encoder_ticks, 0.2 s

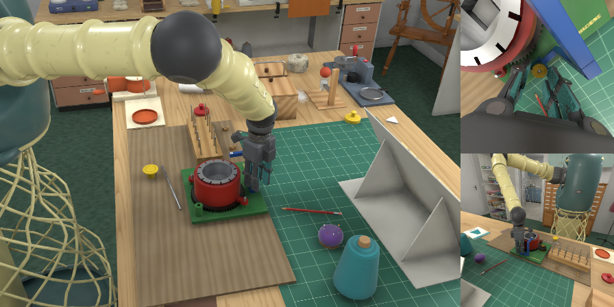R joints 111 47 35 105 -84 -49 116, 692 -339 73, -1 0 -100, 93 38 -1, 32. Torso joints 845. Base. Camera 218 -1276 919, 31 75 -58, 92 -38 0
3312,2584,2445,3243,1095,1490,3372,32,845,0,0,2048

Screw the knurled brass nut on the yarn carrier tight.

3304,2584,2458,3237,1095,1480,3161,32,843,0,0,2048
